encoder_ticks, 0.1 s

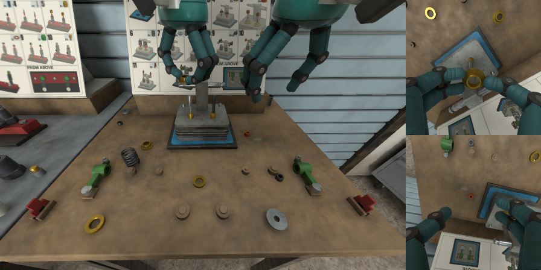R joints 82 55 -66 115 80 -89 -29, 433 -129 161, 17 1 -99, -28 96 -4, 64, tips 0 -41 145, 12 40 147, -12 40 147. L joints 88 33 -67 84 84 -95 -60, 485 35 155, 1 2 -100, 61 79 2, 24, tips 0 22 129, 12 -19 131, -12 -19 131. Torso joints 485. Base. Head 0 40. Camera 193 0 251, 77 0 -64, 0 -100 0
2983,2674,1293,3357,2956,1041,1712,64,0,-41,145,12,40,147,-12,40,147,3049,2422,1291,3003,3004,972,1367,24,0,22,129,12,-19,131,-12,-19,131,485,0,0,2048,2048,2502

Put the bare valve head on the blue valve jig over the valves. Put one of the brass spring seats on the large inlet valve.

2982,2689,1290,3349,2988,1041,1522,64,0,-41,145,12,41,147,-12,41,147,3049,2413,1290,3000,3002,973,1373,9,0,14,125,12,-13,128,-12,-13,129,485,0,0,2048,2048,2502
